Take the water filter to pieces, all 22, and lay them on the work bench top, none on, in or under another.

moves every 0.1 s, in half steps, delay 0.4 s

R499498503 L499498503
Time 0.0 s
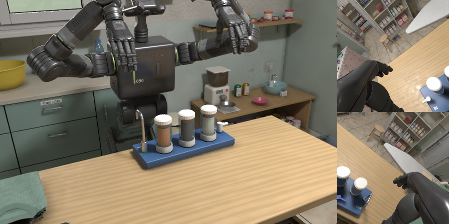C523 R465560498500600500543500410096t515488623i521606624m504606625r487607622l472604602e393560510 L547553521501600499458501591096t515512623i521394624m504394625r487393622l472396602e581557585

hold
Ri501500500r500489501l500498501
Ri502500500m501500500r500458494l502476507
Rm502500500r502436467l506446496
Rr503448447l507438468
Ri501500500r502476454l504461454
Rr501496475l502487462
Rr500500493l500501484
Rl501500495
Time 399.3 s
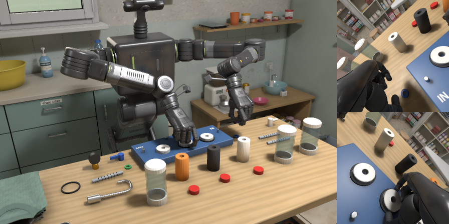C523 R511636497500600500564500423033t515513612i515579612m506544565r490542558l478541553e420560506 L560628523501600499465501594021t517478607i517428608m506456574r490460566l479461560e597576612

Ri500497499
R498492501t500504500m500501499r500500499l501500499
R498490501m500501498r500501498l500501499 L496496502
Rt500504499
Ri501496499l500501499
Rm500500499
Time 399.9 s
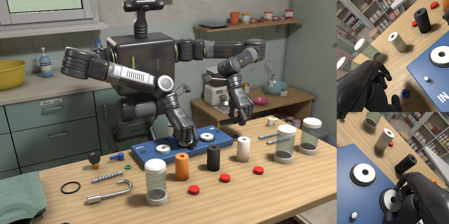C523 R511636497500600500564500423032t515514611i515578612m506544565r490542558l478541553e420560506 L560628523501600499465501594021t517478607i517428608m506456574r490460566l479461560e597576612

Rr500500499
hold
R498494501
R498490501 L498498501
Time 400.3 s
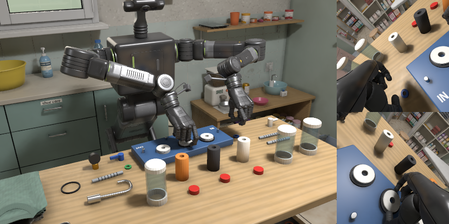C523 R511635497500600500564500423032t515515611i515578611m506545564r490543557l478542552e420559507 L560627523501600499465501594021t517478607i517428608m506456574r490460566l479461560e597576612

R498486501
R496484502
R497482504
R499482503
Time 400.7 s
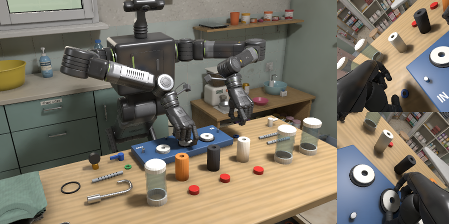C523 R511634497500600500564500423032t515515611i516578611m506545563r490543556l478542551e420559507 L560627523501600499465501594021t517478607i517428608m506456574r490460566l479461560e597576612

R498482501
R500482500
R498484501
hold
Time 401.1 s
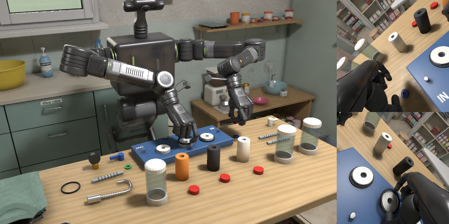C523 R511631498500600500564500423032t515515611i516578611m506545563r490543556l478542551e419558507 L560627523501600499465501594021t517478607i517428608m506456574r490460566l479461560e597576612

hold
hold
R485494494
R469490489500502500500
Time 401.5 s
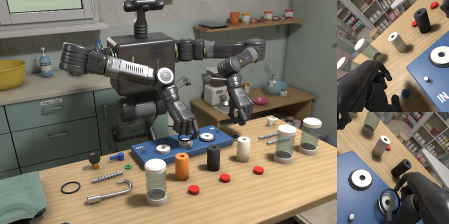C523 R511628498500600500564500423032t515515611i516578611m506545563r490543556l478542551e419556507 L560628523501600499465501594021t517478607i517428608m506456574r490460566l479461560e597576612

R454486486500504500500
R443484488500504500500
R433480482500504500500e436486508
R427476474500506500500 Le499500498
R423474471500506500500t502504500i500496499
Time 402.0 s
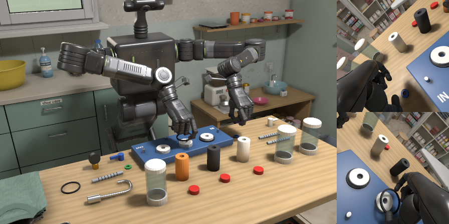C523 R509628496500600500563500423032t515515611i516578611m506545563r490543556l478542551e416556507 L560628523501600499465501594021t517478607i517428608m506456574r490460566l479461560e597576612

R418484471501506502500e423500517
R416478471500508500500
R413486474500508500500
R411490475500508500500
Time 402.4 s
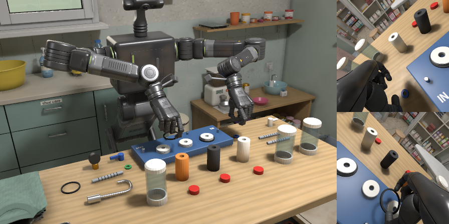C523 R496623492501600500561499421032t515515611i516578611m506545563r490543556l478542551e404553509 L560627523501600499465502594021t517478607i517428608m506456574r490460566l479461560e597575612

R413496479500508500500
R413498479500508500500e428514535
R413500482501508502500t499504499
R413498479501508502500
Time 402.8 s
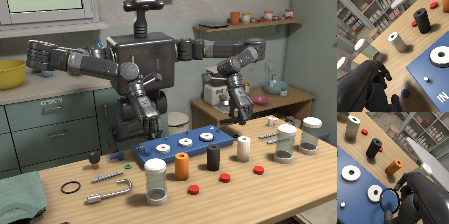C523 R479621486501600500557499418032t516515611i515578611m506545563r490543556l478542551e387554513 L560627523501600499465501594021t517478607i517428608m506456574r490460566l479461560e597576612

R414496476500508500500
R415498473500508500500
R414500472500508500500 L498498501
R416498471500508500500e452522542 L489494497
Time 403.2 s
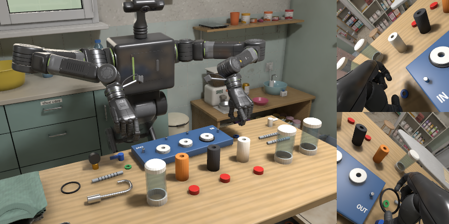C523 R462621482501600500552500415032t516515611i515578611m506545563r490543556l478542551e372558520 L560628523501600499465501594021t517478607i517428608m506456574r490460566l479461560e597576612

R417494472498510501500 L477488492500502500500t500503500i500498500
R416492475498508501500 L466484484i500497500
R413494479501508502500 L462484480500504500500
R412496477501508502500 L456484478500504500500t499504500i499495499e484486458
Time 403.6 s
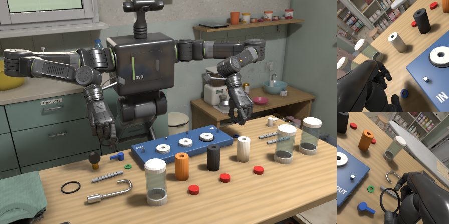C523 R445620476501600500547500412032t515515611i515578611m506545563r490543556l478542551e359564528 L560627523501600499465501594021t517478607i517428608m506456574r490460566l479461560e597576612

R419500476500508500500 L455486479499506498500t499502500i499498500
R433524477498508501500 L453492480t499506504i499494504
R450552484 L455498479500504500500t500502501i500498501
R475570491 L455496479498504501500t499507508i499495507
